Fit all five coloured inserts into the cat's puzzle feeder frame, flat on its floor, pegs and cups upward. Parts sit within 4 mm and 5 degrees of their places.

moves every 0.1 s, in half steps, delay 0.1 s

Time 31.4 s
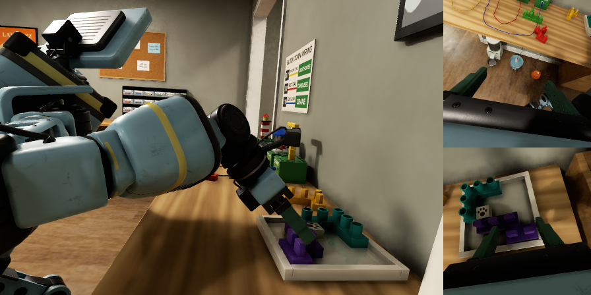C509 R535551362568573506510499400069e446523304 L377504514572569506508500400110e290516545

R533470585500510500475e602482544
R536480597500512498500e614482560
R536488601500514498500
R536492601500514498500
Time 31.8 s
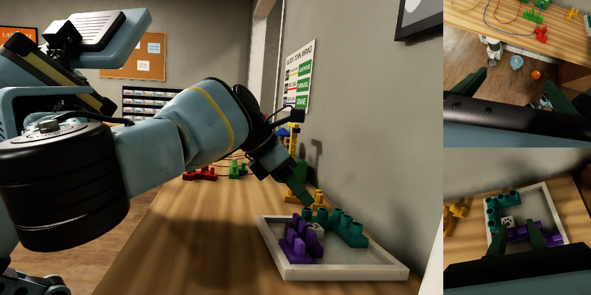C509 R541544379568573502502500400037e466520313 L377504514572569506508500400110e290516545

R536496599500514498500
R536498597500512498500
R536500597500512498500
R538504598500512498500
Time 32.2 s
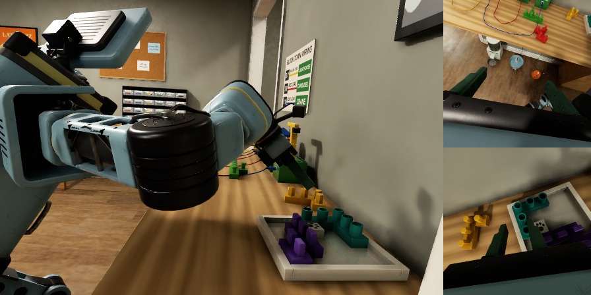C509 R550543403569572494491500400037e491517337 L377505514572569506508500400110e290516545

R536506597500512498500e558492604
R534510597500512498500
R532514595500512498500
R527524581500510498500
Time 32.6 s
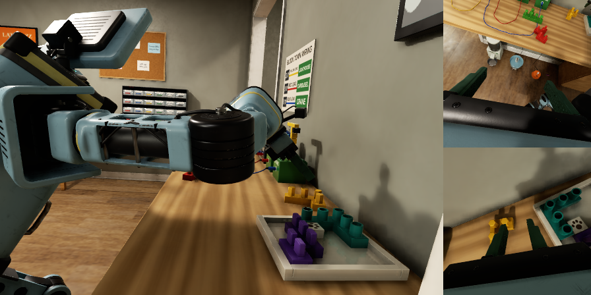C509 R557544422568572488483500401037e500516355 L377504514572569506508500400110e290517545

R522532565500508498500
R514536541500506498500
R509536522500504500500
R504522508
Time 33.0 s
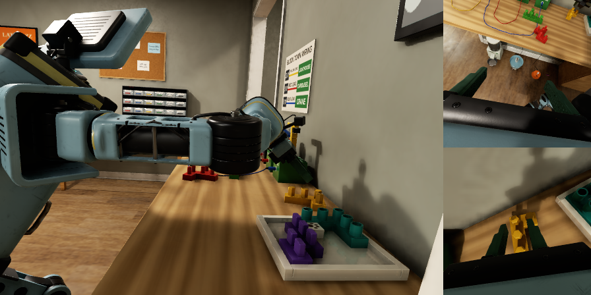C509 R562551437568571483476500403037e504519372 L377505515572569506508500400110e290517545

hold
hold
hold
R500510500500498500500
